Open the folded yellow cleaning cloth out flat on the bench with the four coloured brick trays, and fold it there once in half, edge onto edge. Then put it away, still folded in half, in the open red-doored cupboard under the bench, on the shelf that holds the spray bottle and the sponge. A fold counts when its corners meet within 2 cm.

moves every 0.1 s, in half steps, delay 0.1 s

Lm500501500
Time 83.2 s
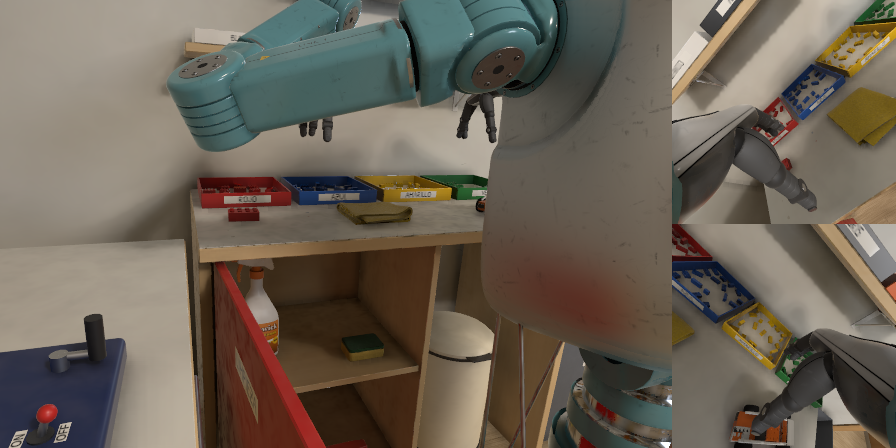C516 R586514510500600500467500594096t515488623i521606624m504606625e666486489 L493514457500600500533500406096t515512623i521394624m504394625e467501380

R491504496500496500500t500506501i500494501m500494500 L500504500500504500500t500494501i500506501m500506500
R478510490500490500500t500511501i500489501m500488500 L499508497502508501500t500489501i500511501m500512500
R458522482500482500500t500511501i500488501m500488500 L496518494504516500500t500489501i500512501m500512500
R436532472500474500500t500512500i500488500m500488500 L495526491507526499500t500487500i500512500m500512500
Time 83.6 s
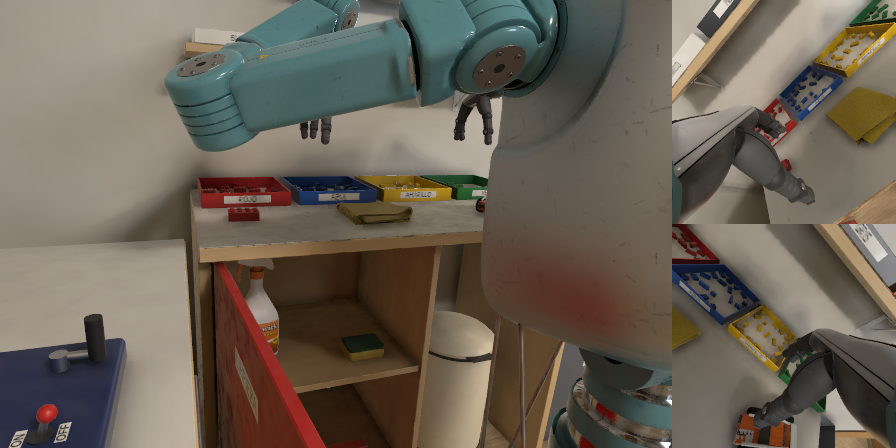C516 R583516509500600500462500592087t515496624i521597626m504598625e664487489 L493515457500600501529501404087t515504624i521403626m504402625e467501379

R419540465500466500500t500512500i500489500m500488500 L493532490509534500500t500488500i500511500m500512500
R409542463500464500500t500512500i500489500m500488500 L493536490509536500500t500488500i500511500m500512500
R409544463500462500500t500513500i500489500m500488500e440518498 L494536489509536500500t500487500i500511500m500512500
R408544460502462501500t500512500i500488500m500488500e440516493 L496536489511538500500t500488500i500512500m500512500
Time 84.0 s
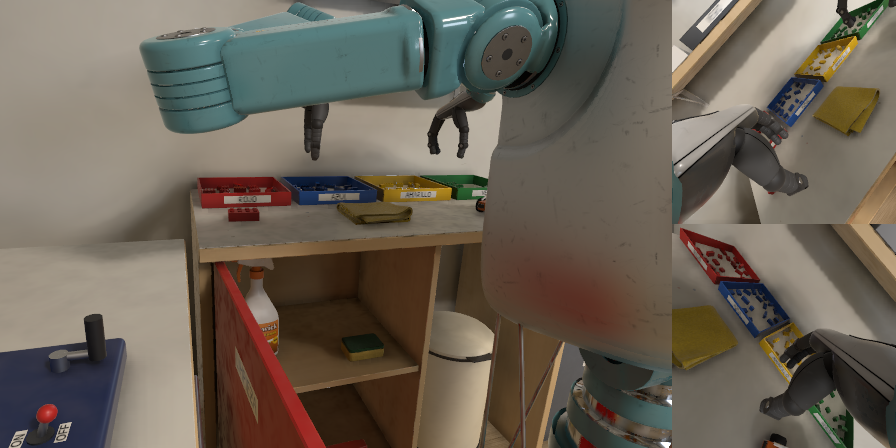C516 R565525502501600500440501580059t515509624i521583626m504584625e653491489 L492522455501600507505507400059t515490624i521416626m504416625e466495364

R408542460501462503500t500510500i500494500m500493500e439520491 L498536490512538499500t500494500i500506500m500503500e502368460
R408542460499462502500t500506499i500495499m500497499e437520485 L495536491510536498500t500493499i500505499m500503499e505388483
R413544464499462502500t500499500i500497500m500498500 L491532492509532500500t500501500i500503500m500503500
R415542465499464502500t500499500i500499500m500499500 L492528492509528500500t500497500
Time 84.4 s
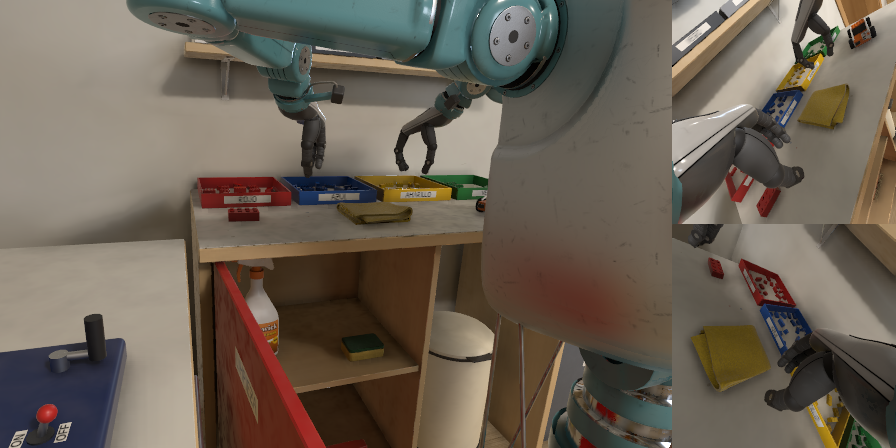C516 R546534493501600500420501560039t515521624i521574625m504575625e639495487 L491530453504599513478513403041t515480624i521426625m504424625e467473355

R430534470500470500500t501509499i500493499m500496500 L495520496507520499500t500491499i500507499m500503500
R451524478502480501500t500502500i500499500m500498500 L499512497503512499500t500498500i500501500
R474512489501490503500t500506499i500495499m500497499 L501504498t500494499i500504499m500503499
R491504496499496502500t499497500i500503500m500500501 L500500500t500503501i500497501m500501501
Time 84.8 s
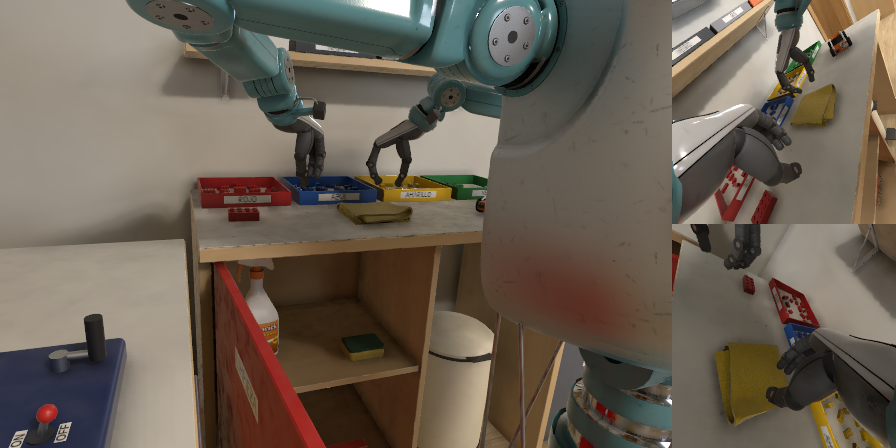C516 R532540488501600500410500544032t516524624i521570625m504572625e627498483 L491534452506598516466517408032t515476624i521430625m504427625e467472355

Ri500502500m500500501
Rt500497501i500503501m500501501 Lm500499501
R500500500 Li500499500
R496500498500496500500 L496502498499504502500
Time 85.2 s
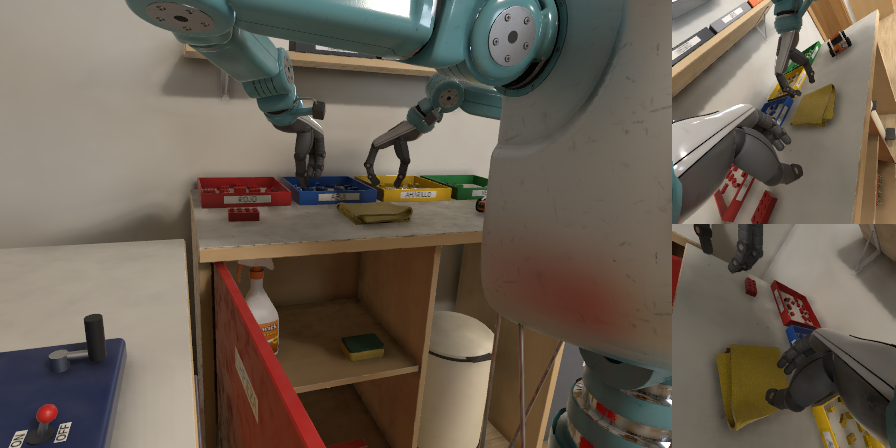C516 R532540488500600500410500543036t515521624i521572625m504572626e627499483 L490533453506599516466517408035t515478625i521428626m504428626e467473355

R492502494501488498500 L492506499499512502500
R486502487500480496500 L487510499500520500500
R479504482499472493500 L483512499500528500500
R476506481500468491500 L481514498497534501500
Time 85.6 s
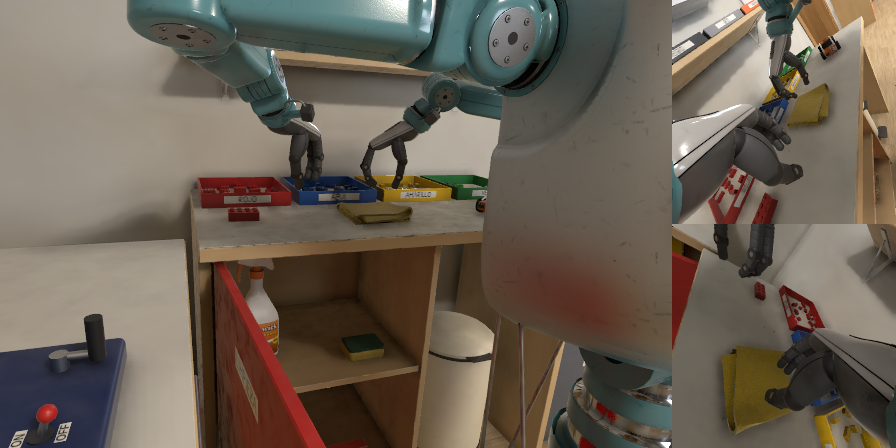C516 R530541486503600500406502533036t515521625i521572626m504573626e625498482 L488535452507599515456517412035t515478625i521428626m504428626e466476355

R475506478501466492500e467482490 L480514500497534501500
R477504479501466494500e467474490 L481514498497534501500
R477504479499468493500e464472487 L479514497499534502500
R477504479499468493500e460474481 L483514499499532502500
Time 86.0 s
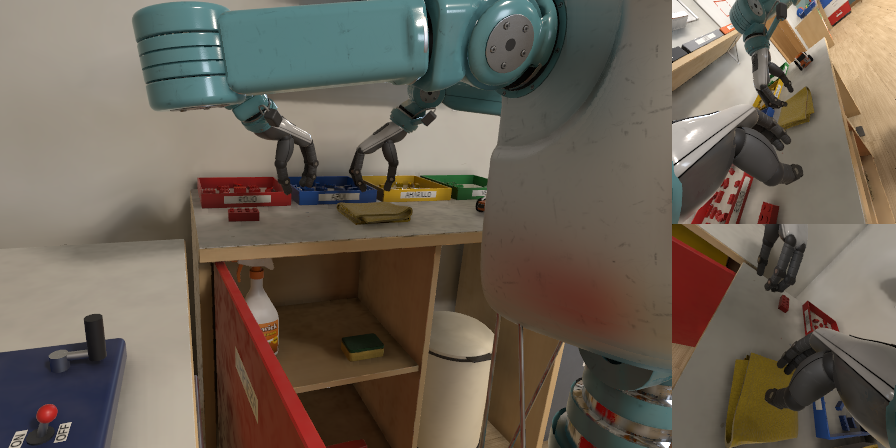C516 R525542482508600501401508509036t515521625i521572626m504573626e618495480 L484538452510599512435515426035t515478625i521428626m504428626e466491359

R477506479500466491500e457484474 L487512501497526501500
R476506481500466491500e455492467 L491506500497516501500
R477506479499468493500
R479504482501472494500 L498500499
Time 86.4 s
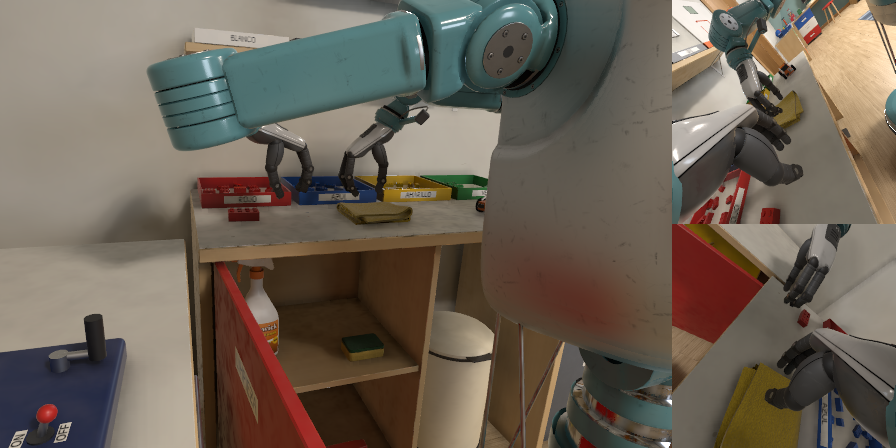C516 R520543477514599503402514484036t515521625i521572626m504573626e608491474 L482540452511599509423514437035t515478625i521428626m504428626e467500365

R485504485500478496500
R491502492499486497500
hold
R500500500
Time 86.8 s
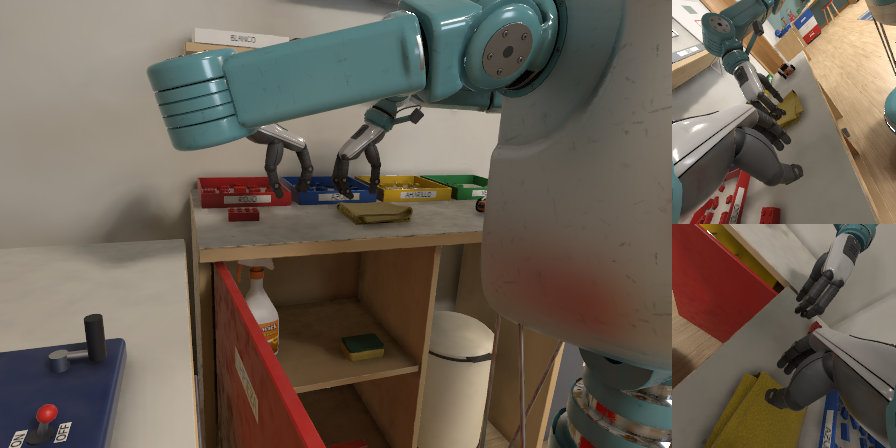C516 R517544475516599505406517470036t515521625i521572626m504573626e601491468 L482540452511599509424514437035t515478625i521428626m504428626e467500365

hold
R500500500
R500506500
R500514500
R500526500
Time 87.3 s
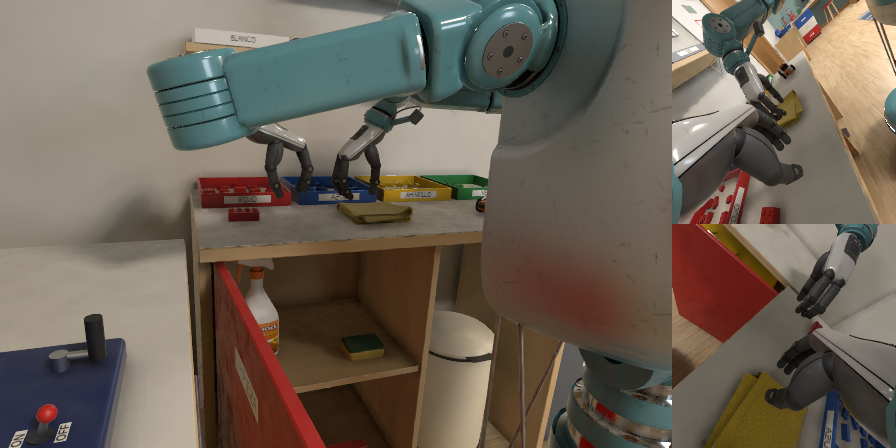C516 R517545475516599505406517471036t515521625i521572626m504573626e601491468 L482540452511599509424514437035t515478625i521428626m504428626e467500365

R498538499
R498538499
R498528499
R500516500
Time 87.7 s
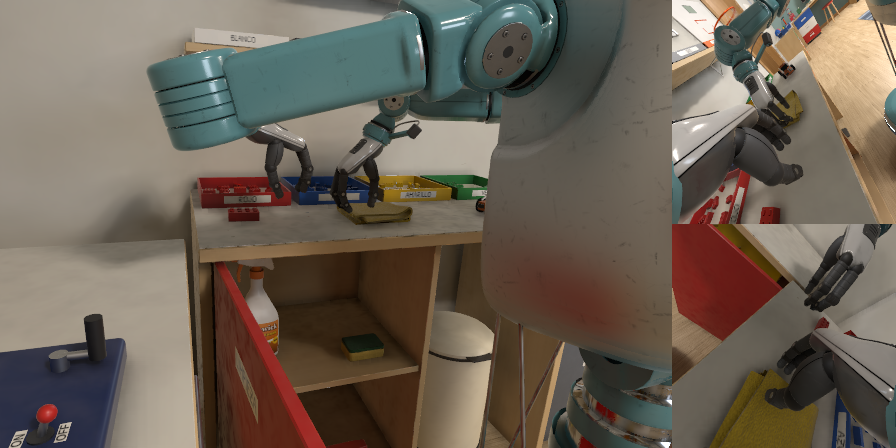C516 R517552474516599505406517471036t515521625i521572626m504573626e600495466 L482540452511599509424514437035t515478625i521428626m504428626e467500365

R500508500
hold
hold
Rt500502500i500499500m500498500
R500504500t500506500i500494500m500494500
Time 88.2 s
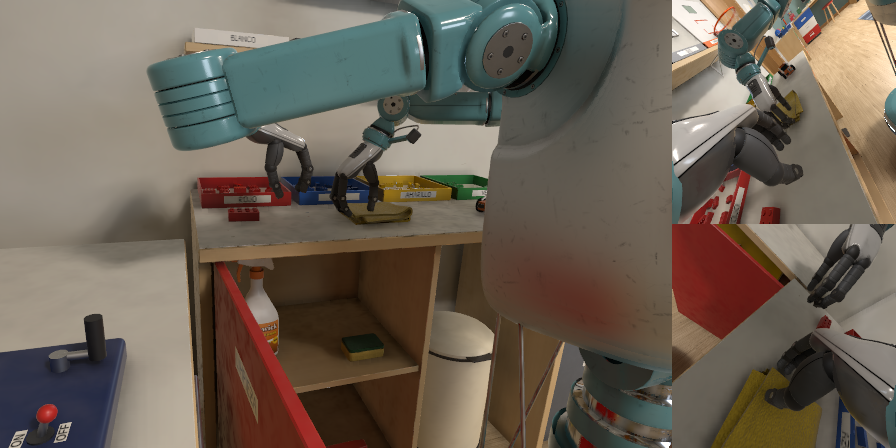C516 R517553474516599505406517471036t515521625i521572626m504573626e600496466 L482540452511599509424514437035t515478625i521428626m504428626e467500365

R500508500
Rt500505500i500494500m500494500
R500502500t500505500i500494500m500494500
Rt500505500i500494500m500494500
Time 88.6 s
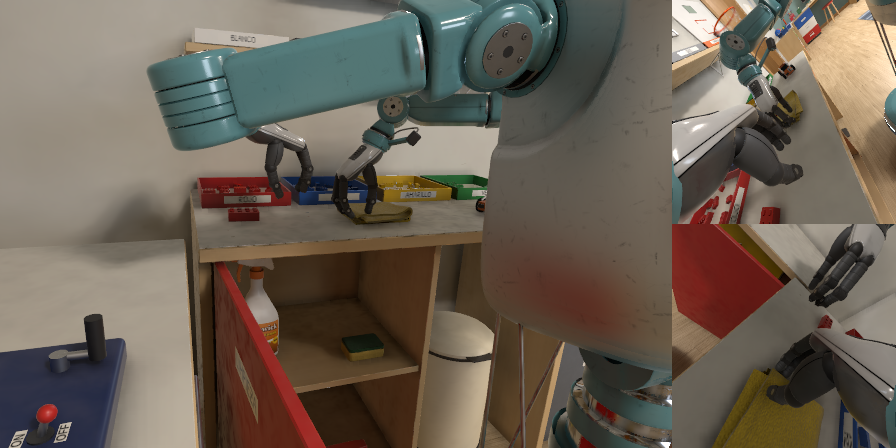C516 R517555474516599505406517471024t515527625i521566626m504566626e599496465 L482540452511599509424514437035t515478625i521428626m504428626e467500365

Rt500505500i500494500m500494500
Rt500505500i500494500m500494500
Rt500505500i500494500m500494500
Rt500505499i500493499m500493499
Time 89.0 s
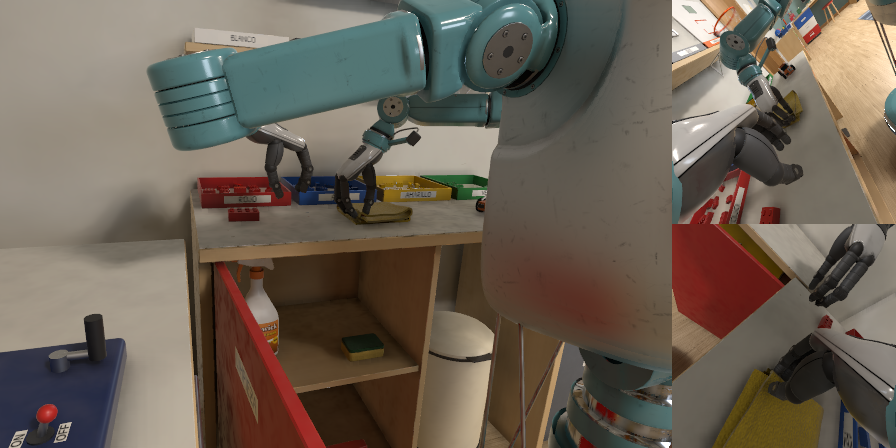C516 R517555474516599505406517471012t515532625i521559626m504559626e600496465 L482540452511599509424514437035t515478625i521428626m504428626e467500365

Rt500506499i500493499m500493499
Rt500505500i500494500m500494500
Ri500495500m500495500
Rt500506500i500494499m500494500
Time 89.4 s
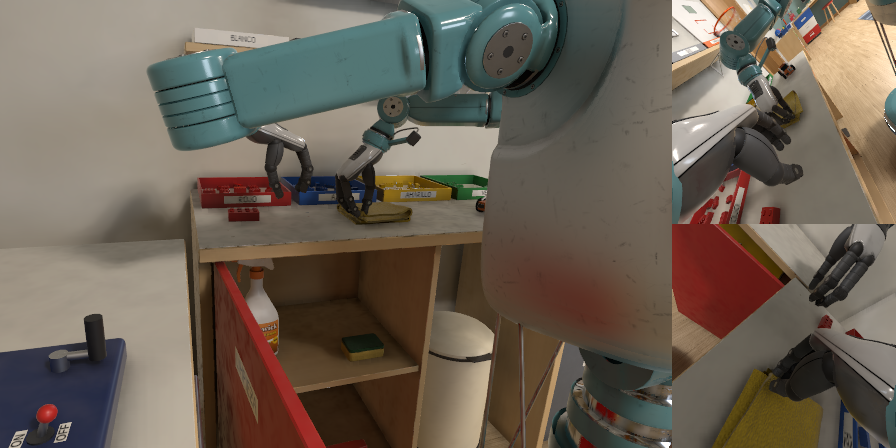C516 R517555474516599505406517471002t515536625i521553626m504552626e600496465 L482540452511599509424514437035t515478625i521428626m504428626e467500365

Rt500508499i500494498m500495499
Rt500511497i499492497m500496498
Rt502524491i498484493m501491495
Rt503534484i497477489m501488493
Rt504537482i496475487m501487492
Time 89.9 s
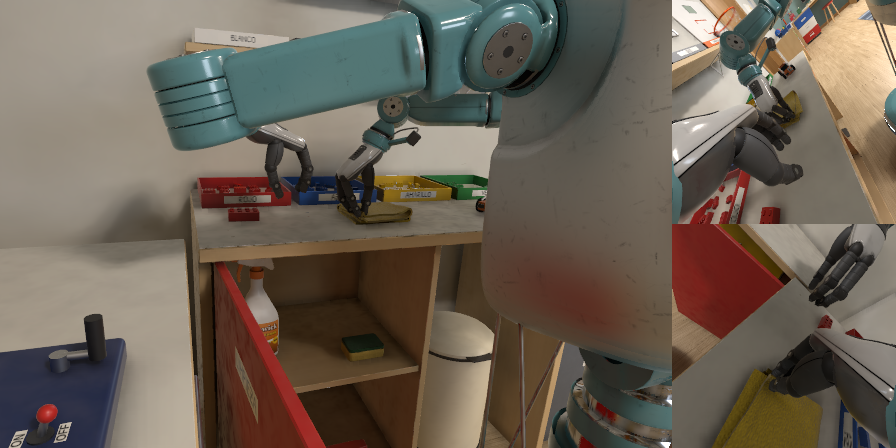C516 R517555474516599505406517471000t516537626i522552626m504550626e600496465 L482540452511599509424514437035t515478625i521428626m504428626e467500365

hold
hold
R502492501499502502500
R505480502498504504500
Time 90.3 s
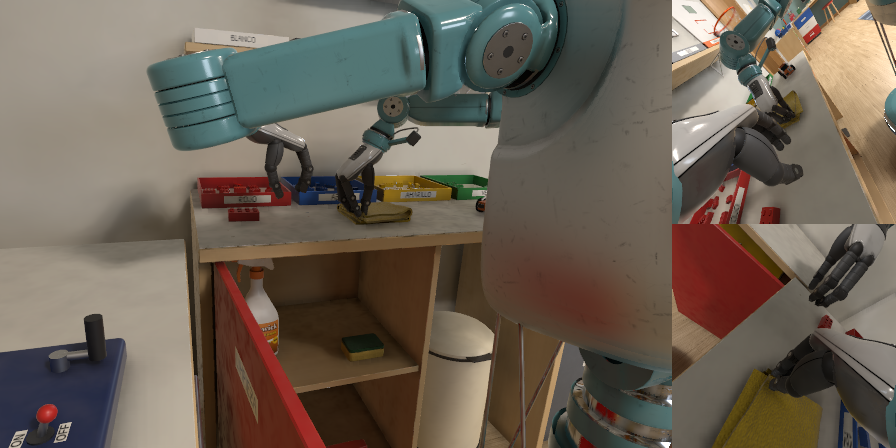C516 R517555474516599505406517471000t516537625i522551626m506549626e600496465 L482540452511599509424514437035t515478625i521428626m504428626e467500365

R510464507499506508500
R516450507497510512500e547484547 L504500502
R529444513497516512500e561478555 L516502507500504500500
R541444520498522510500e570476555 L534506517500508500500
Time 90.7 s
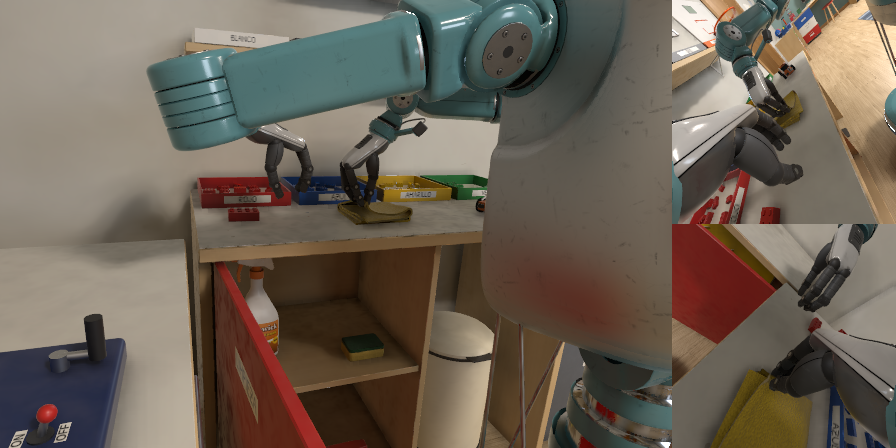C516 R519547475511599503404511475000t516537625i522551626m506549626e606494472 L482540452511599509424514437035t515478625i521428626m504428626e467500365

R552446525499528508500e578468552 L557510529500512500500
R558448527499532508500e578466545 L575512537500516500500
R560450528497532507500e577468538 L586514542500518500500
R558452527498530505500e570472529 L590514544500518500500
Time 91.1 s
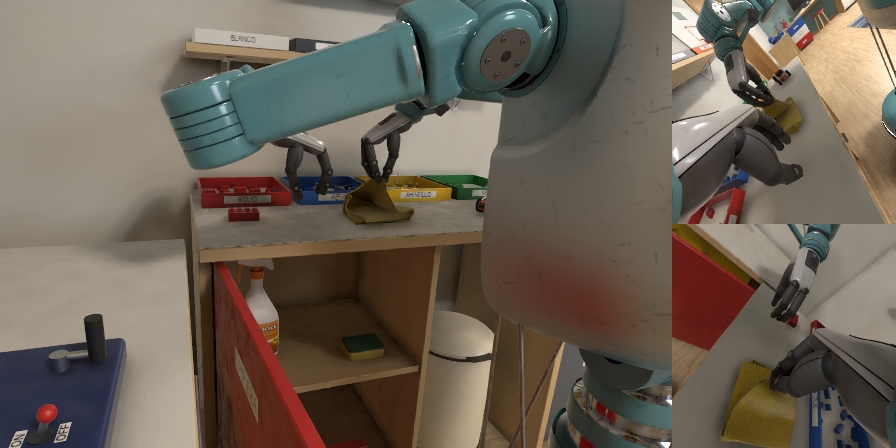C516 R529536480504600502400504495000t516538625i522551626m506549626e623488483 L493542457512599508418514444035t515478625i521428626m504428626e469507373

R547460523498526504500 L586514544502518501500
R532470516498518504500 L579512539502518501500
R516486509499510502500 L562510529500514500500
R505496504 L540506519500508500500
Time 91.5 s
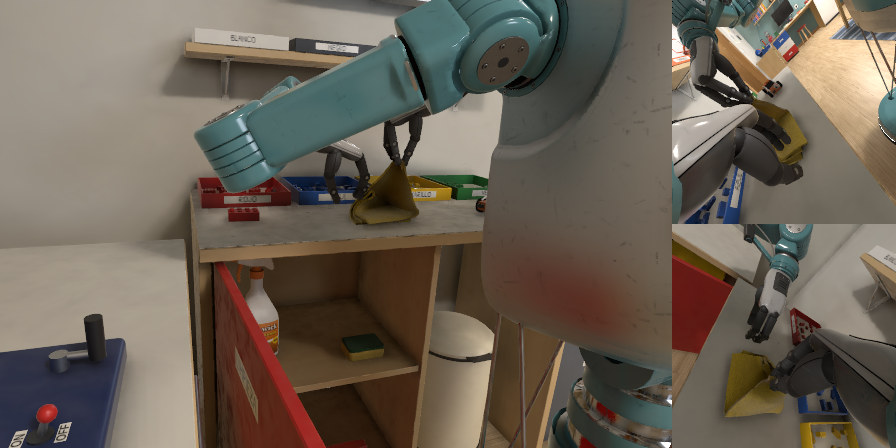C516 R539527485500600500401500513000t515538625i522551626m506549626e635483488 L512545466512599506412514456035t515478625i521428626m504428626e474515387

L518504508
hold
L500500500
L500500500
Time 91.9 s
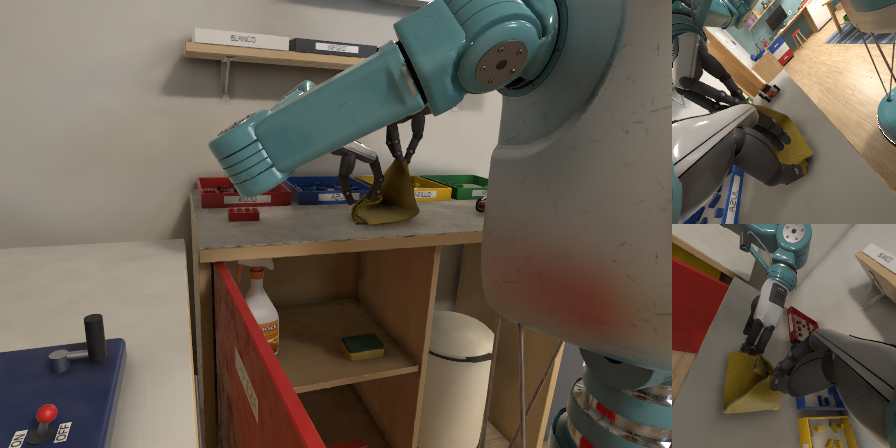C516 R540526485500600500401500515000t515538625i522551626m506549626e636483488 L517546469512599506410514459035t515478625i521428626m504428626e476517391

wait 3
L504506500499500502500
L511516500
L518524499498502504500
L522530501497502507500
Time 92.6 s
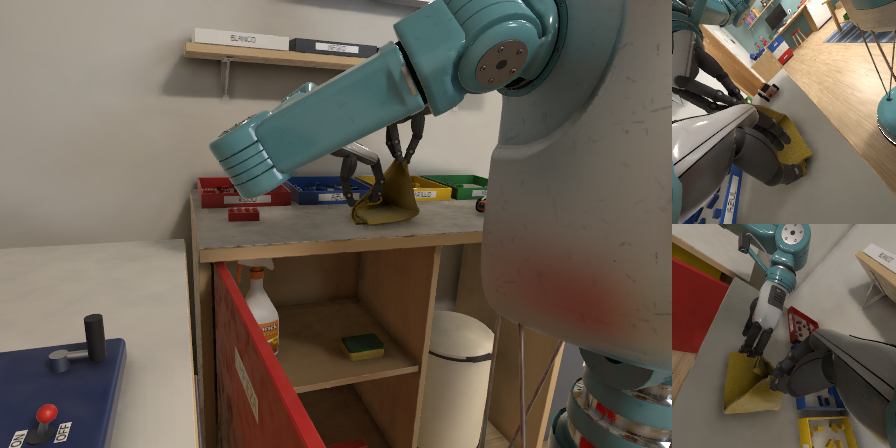C516 R539526485500600500401500515000t515538625i522551626m506549626e635483488 L518547469512599505410513459035t515478625i521428626m504428626e476518391

L525534502497500507500
L523532501497500507500
L520526500498500505500
L513520499498500504500
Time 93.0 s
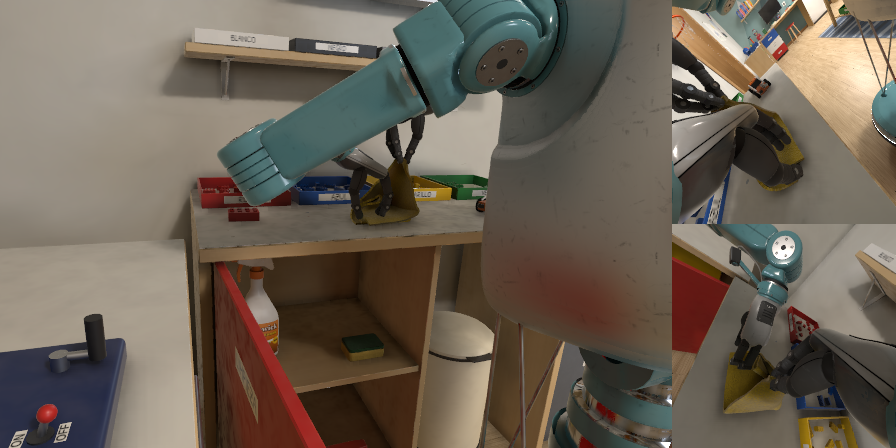C516 R539526485500600500401500515000t515538625i522551626m506549626e635483488 L523554469507600503409507459035t515478625i521428626m504428626e478520393

L507510499
L503504499
hold
hold
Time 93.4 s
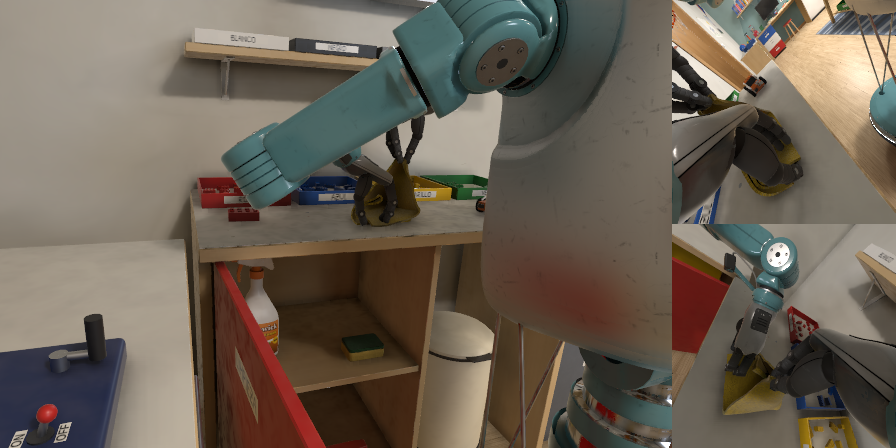C516 R539526485500600500401500515000t515538625i522551626m506549626e635483488 L525557468505600502409506459035t515478625i521428626m504428626e479521393

L502504501t500496500i500503500m500503500
L504508502t500494500i500505500m500506500
L505508502t500494500i500505500
L505506502t500494500i500506500m500505500
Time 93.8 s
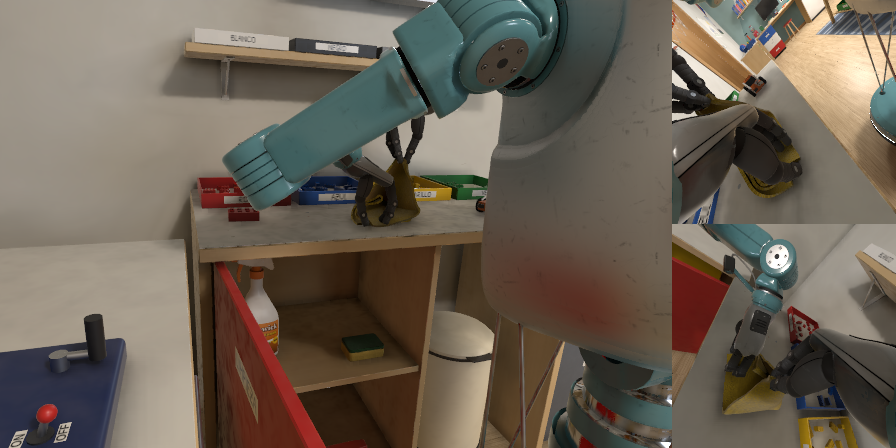C516 R539526485500600500401500515000t515538625i522551626m506549626e635483488 L525558469505600503409506459028t515474625i521431626m504431625e479522394

R500500500 L504504502t500495500i500506500m500505500
L504504502t500495500i500506500m500505500
L504504502t500495500i500506500m500505500
L504504502t500495500i500506500m500505500
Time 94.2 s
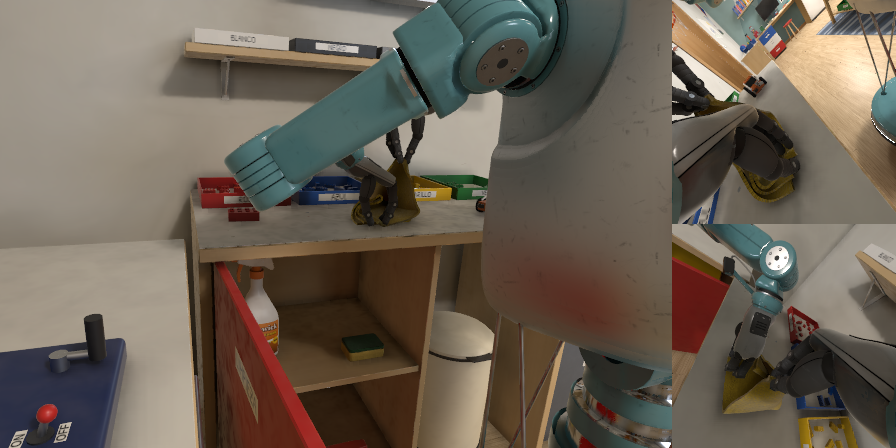C516 R540526485500600500401500515000t515538625i522551626m506549626e635483488 L527558469505600503409506459016t516469625i521438626m504437625e480522394

L502504501t500495500i500506500m500505501
L502504501t500494499i500506499m500504500
L504506502t499494499i500507499m500505500
L504506502t499494500i500506500m500505500
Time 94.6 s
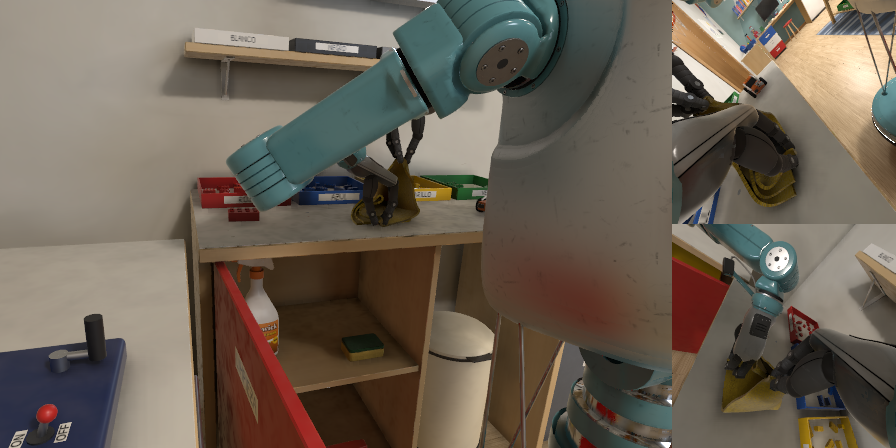C516 R540526485500600500401500515000t515538625i522551626m506549626e636483488 L528558470505600503409506459005t516463625i521444626m504442625e480522395

Li500506500
L500504500t500499499i500507498m500505500
L500506500t501489497i499508497m500503499
Lt502476491i498516494m500506497
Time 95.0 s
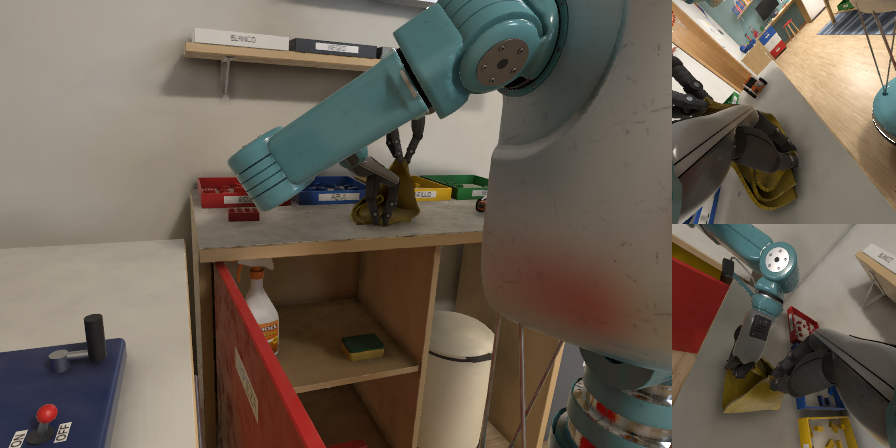C516 R540526485500600500401500515000t515538625i522551626m506549626e636483488 L528557470505600503409506459003t515464626i522447626m504446625e481522395

Lt504465485i497522490m501509495
Lt504463482i497525488m501510495
hold
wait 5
R500498500 L498496499499498502500
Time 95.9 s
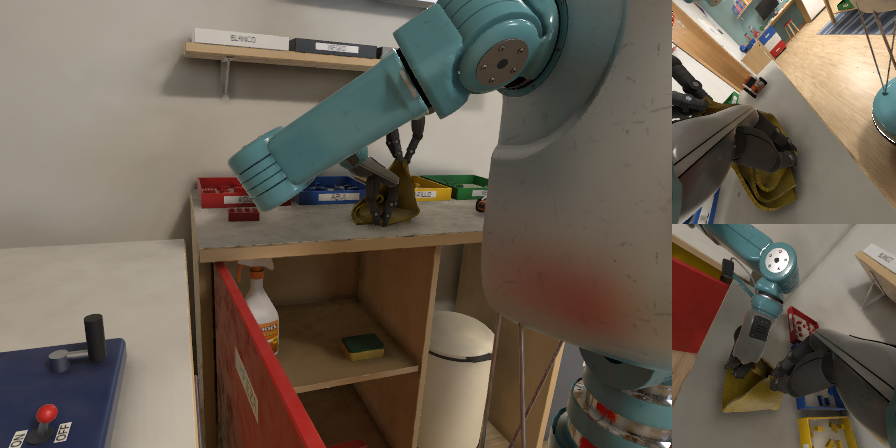C516 R540526485500600500401500515000t515538625i522551626m506549626e636483488 L528558470505600503409506459000t515461625i522448626m505447625e481523396

R502496501 L496484500498494504500
R502492501 L495466502498492505500
R504490502 L494450504498490505500
R511486505502502501500 L488438503498484505500
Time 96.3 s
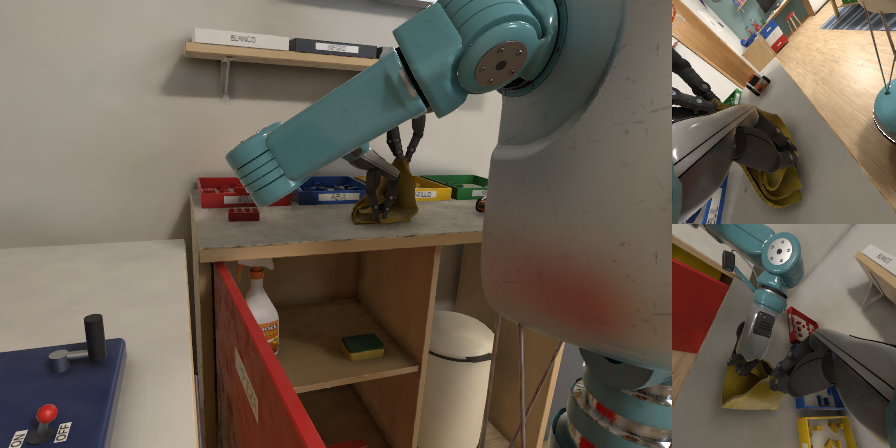C516 R540525485500600500401500515000t515538625i522551626m506549626e636483488 L528553470502600502411503455000t515461625i522448626m505447625e480521396

R517482505502504501500 L478432506498480504500
R525478507502506501500 L469426506499476502500
R533476510502506501500 L463422506502474501500
R536476512504506502500 L458422506504472502500
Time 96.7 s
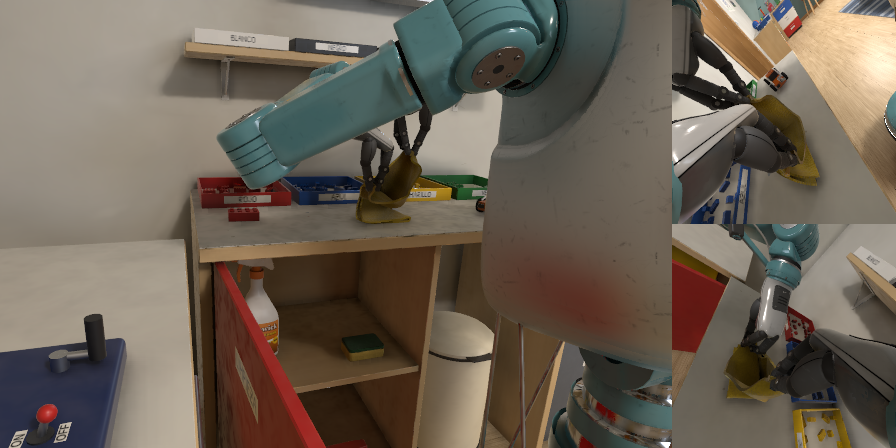C516 R544521487499600501402499518000t515538625i522551626m506549626e639481489 L522538471500600501419500441000t515461625i522448626m505447625e477515398

R536476512504508502500 L456422507504470502500
R536474512504508502500 L457420509504470500500
R534470513504506500500 L459420508504474500500
R523456517506504501500 L468418512506480501500
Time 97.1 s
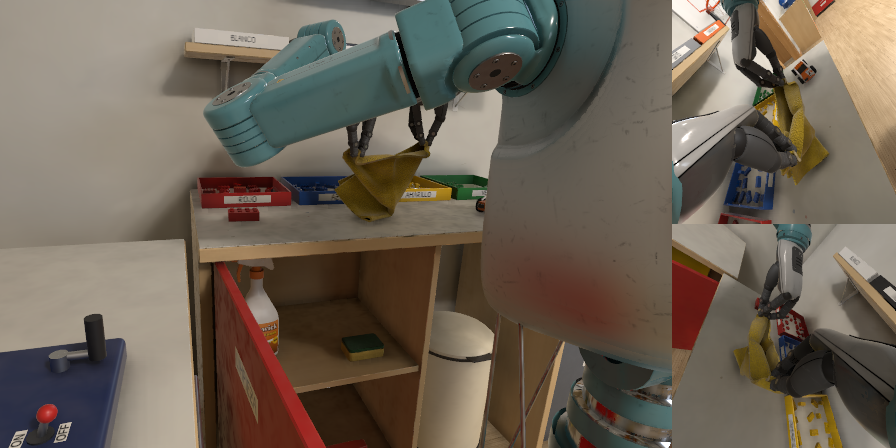C516 R552516489498600504403497523000t515538625i522550626m506549626e647478490 L513520473499600504433502425000t514461625i522448626m505447625e473507397

R511444520507504503500e512464499 L475418517507486503500
R502434520507502503500 L482420521509492504500
R497430523508502501500 L488426523509496504500
R495442517508500501500 L492442518507500503500
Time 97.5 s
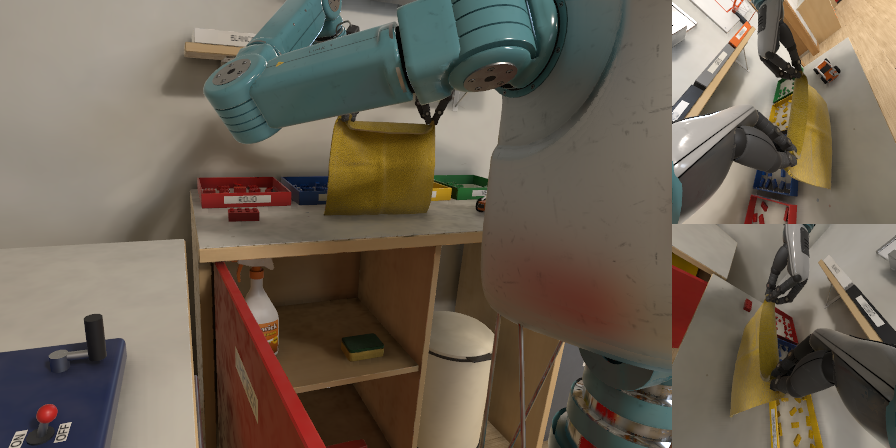C516 R554503493496599510403494525000t515538625i522550626m506549626e651472489 L508503477497599510440506420000t514461625i522449626m505447625e472500401

R497462512505500502500 L495462511505500502500
R498482505 L498482505
hold
hold
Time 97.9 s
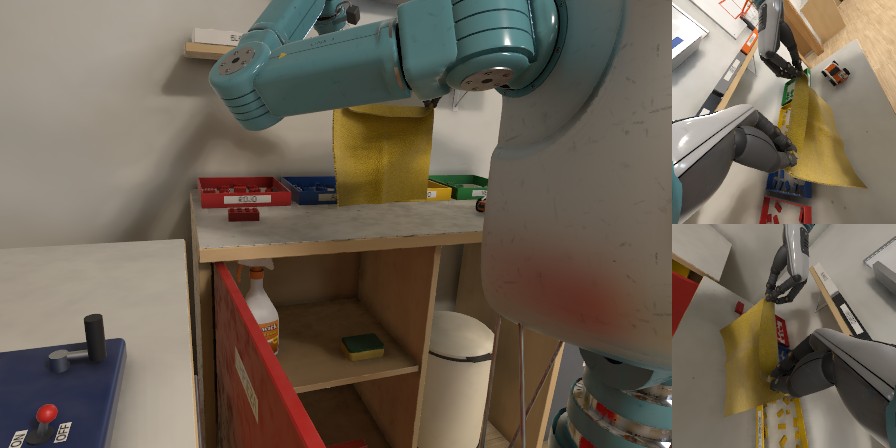C516 R553496496495599513403492525000t515538625i522550626m506549626e649467489 L507496479496599513440508420000t514461625i522449626m505446625e472496406

hold
hold
hold
hold
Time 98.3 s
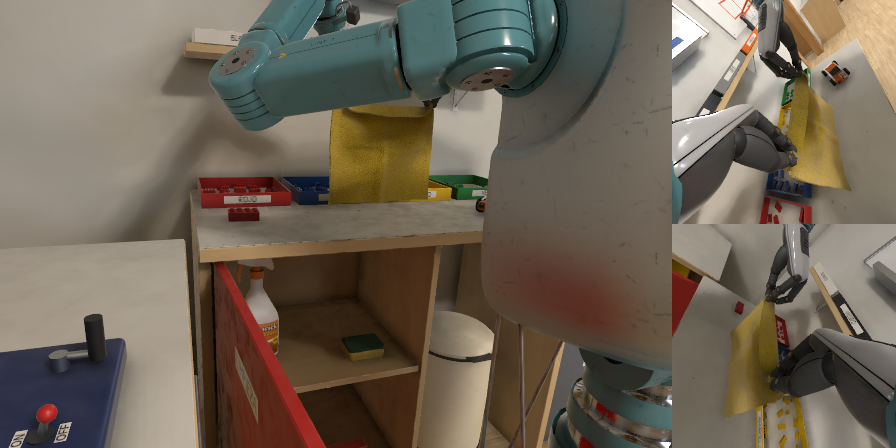C516 R553496496495599513403492525000t515538625i522550626m506549626e649467489 L507496479495599513440508420000t514461625i522449626m505446625e472496406

hold
hold
hold
hold
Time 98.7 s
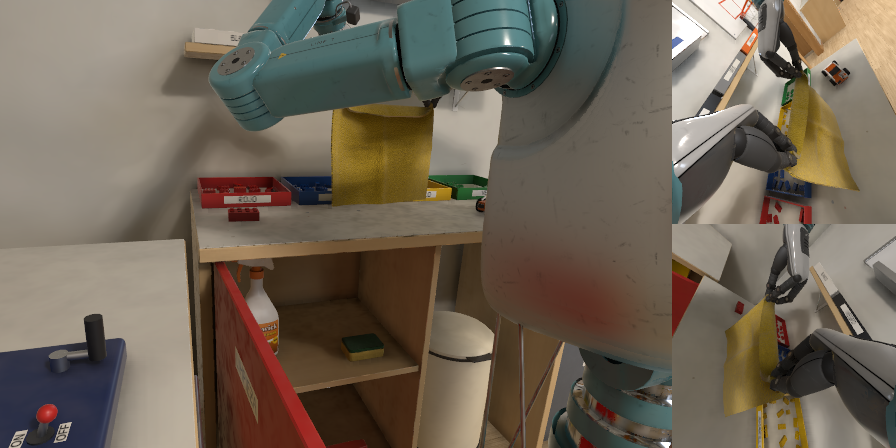C516 R553496496495599513403492525000t515538625i522550626m506549626e649467489 L507496479495599513440508420000t514461625i522449626m505446625e472496406

R496500514502500501500 L494502513502500501500
R490502528504500500500 L490502528504500502500
R484506547508500501500 L484506547507500503500
R476508564511500505500 L476508564511500505500
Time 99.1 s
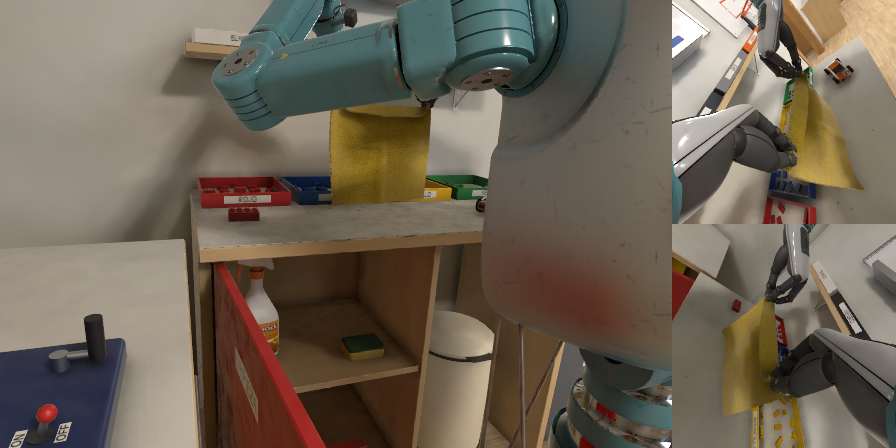C516 R552496500495599515403492524000t515538625i522550626m506549626e648468489 L506496484495599515440509420000t514461625i522449626m505446625e473496407

R473510576513500506500 L472508575513500506500
R473512578513500506500e477508499 L471510577514500504500
R478516565511500505500 L476516564511500505500
R485522544 L484524541507498503500
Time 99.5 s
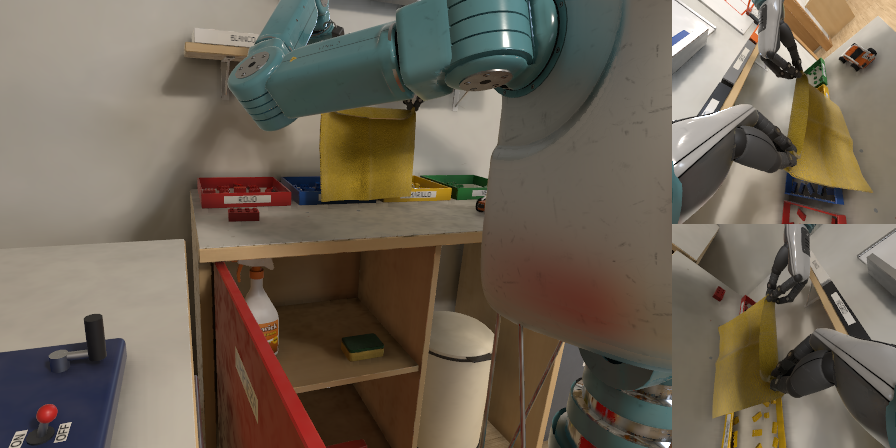C516 R547498514492597522404487523000t515538625i522550626m506549626e644470489 L501498498492597522440513421000t514461625i522449626m505446625e477496414

R498538505502500501500 L498536505502500501500
R510550472496500498500 L510550472496500498500e487524466
R518558449493502497500 L518558449493500497500
R521562442489502495500 L522564440489500495500
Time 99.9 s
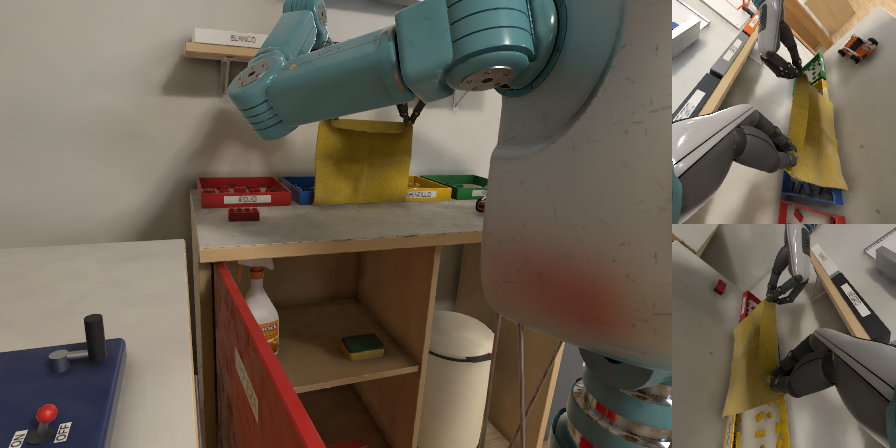C516 R547507515492597523404487523000t515538625i522550626m506549626e644474489 L500507499492597523440513421000t514461625i522449626m505446625e477500412

R523568438487500494500 L524568436487500494500
R525570439486500496500 L522570435486500496500
R526574435486500496500e523532501 L523574433486500496500
R524578434489500495500 L524578436487500494500
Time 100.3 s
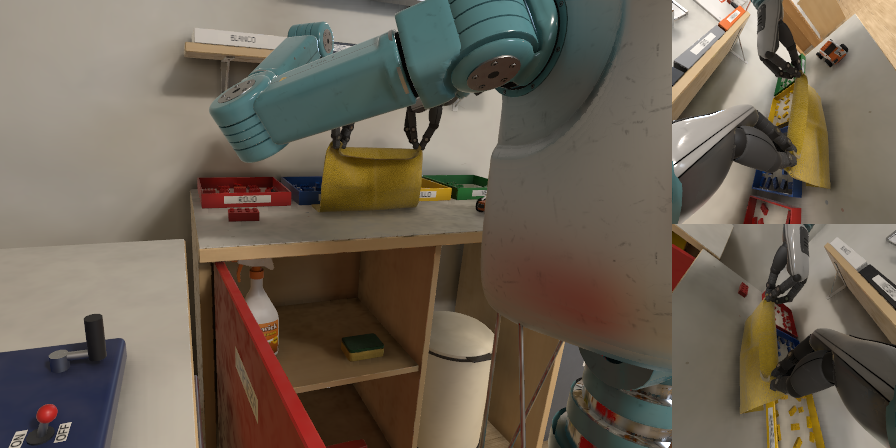C516 R551522501495599514403492525000t515538625i522550626m506549626e649481490 L505522485494599514440508420000t514461625i522449626m505446625e474506400

R523578438489500495500 L522580435487500494500
R523576438489500495500 L521578437487500494500
R521576442489500495500 L521574442489500495500
R520572445491500496500 L520572445491500496500
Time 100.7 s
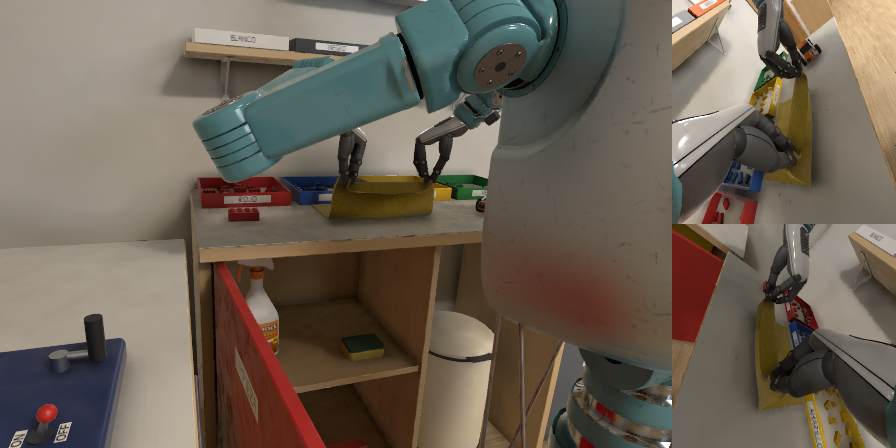C516 R556539487498600506403497525000t515538625i522550626m506549626e653490489 L510539471498600506440503420000t514461625i522449626m505447625e472511387

R518566449493500497500 L518566449493500497500
R518556453495500498500e510532493 L516558453495500498500
R517546457496500498500e507524494 L515544456496500500500
R513534464 L514534463
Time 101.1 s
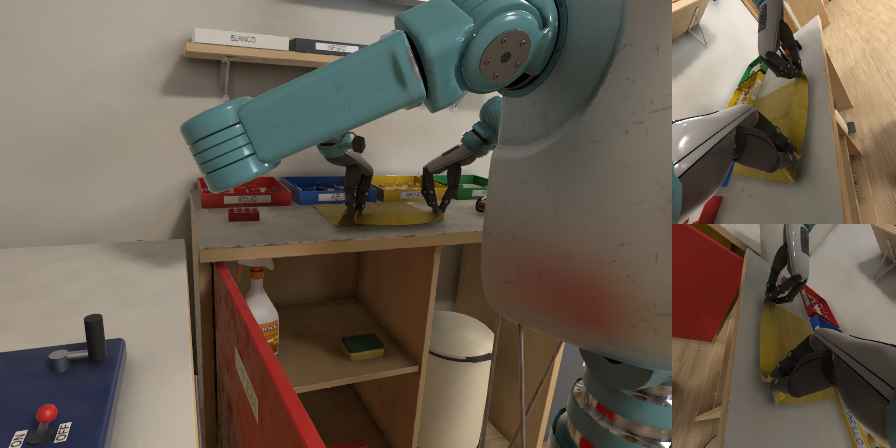C516 R560552476500600501403500525000t515538625i522550626m506549626e654498488 L514552460500600501440501420000t514461625i522449626m505447625e471513377

R509522474498500499500 L509522474
R507512484 L505514483
R504506491
hold
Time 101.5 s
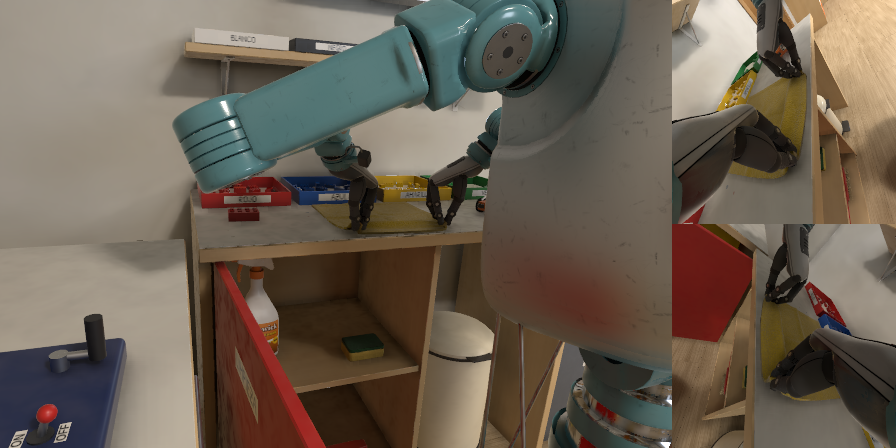C516 R562557471500600500403500525000t515538625i522550626m506549626e655502487 L516557455499600500440500420000t514461625i522449626m505447625e471512371

L500500500
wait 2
Rt504533484i497478489m499489493 Lt505467484i497521489m500509495
Rt502518492i498492496m499500497 Lt503483492i498505497m500500498
Rt500495498i499512500m499510498 L498500499t502506498i499489500m499487500
Rt500483500i500519501m498518500 Lt501518500i500482500m500487500
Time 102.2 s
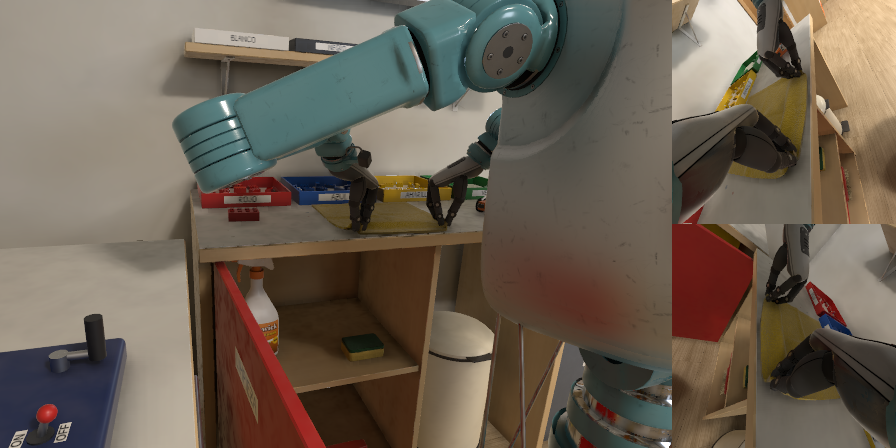C516 R562557471500600500403500525000t515538625i521551626m507550626e655502487 L516557455499600500440500420000t514460625i521447626m504446625e471512371

Rt501481500i500522500m498516500 Lt502521500i500481500m500483501
Ri500516499m498516500 Li500485499m500489501
Rt500495500i500506499m499508500 Lt500506500i500494499m500494500
Li500499499m500499500
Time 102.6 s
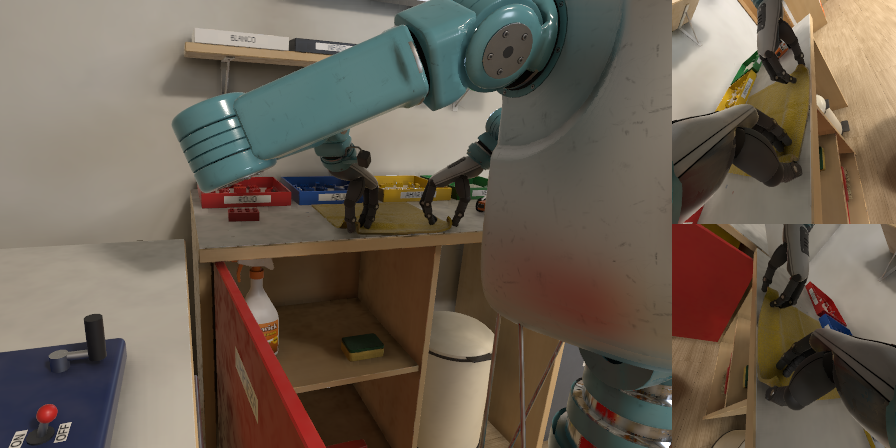C516 R562557471500600500403500525034t515521625i521572626m504568625e655502487 L516557454499600500440500420035t515479624i521428626m504428625e471512371

Ri500499500 Lt500499500i500501500
Ri500499500 Lt500499500
R502502501
L498500499
R502500501
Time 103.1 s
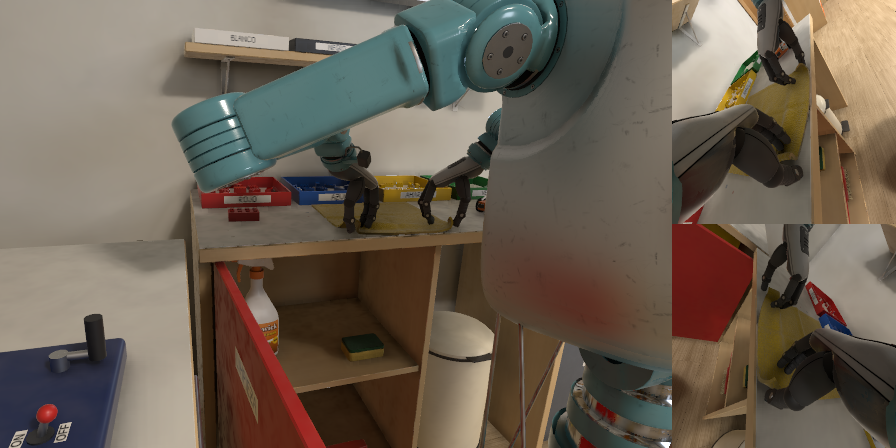C516 R562557471500600500403500525037t515521625i521573625m504573625e655502487 L516557454499600500440500420037t515479624i521427625m504427625e471512371

R504498502 L496500500
R505496502 L496496500
R505490502 L495490498
R507484503 L491484496500498500500
